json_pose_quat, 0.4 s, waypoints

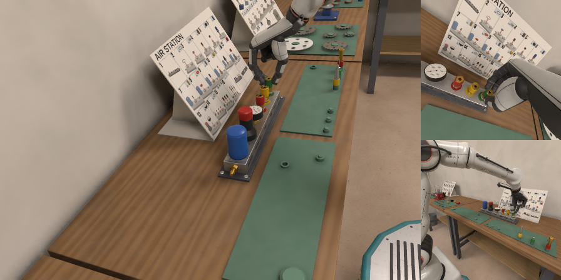R 664 -171 90, 0 1 -100, 99 -12 0, 16, tips 21 48 176, 34 85 178, 9 85 177, -14 58 83, -30 58 75. Base. Camera 396 801 598, 38 -72 -58, -92 -37 -13
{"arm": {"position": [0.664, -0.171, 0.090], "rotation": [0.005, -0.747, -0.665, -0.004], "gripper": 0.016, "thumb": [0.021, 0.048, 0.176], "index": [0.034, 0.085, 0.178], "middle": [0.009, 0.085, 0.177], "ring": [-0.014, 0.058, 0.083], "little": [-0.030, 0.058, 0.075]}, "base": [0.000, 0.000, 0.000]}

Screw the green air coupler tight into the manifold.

{"arm": {"position": [0.664, -0.170, 0.090], "rotation": [0.001, -0.871, -0.490, 0.003], "gripper": 0.001, "thumb": [0.023, 0.066, 0.170], "index": [0.032, 0.076, 0.175], "middle": [0.008, 0.077, 0.174], "ring": [-0.014, 0.061, 0.080], "little": [-0.031, 0.060, 0.072]}}
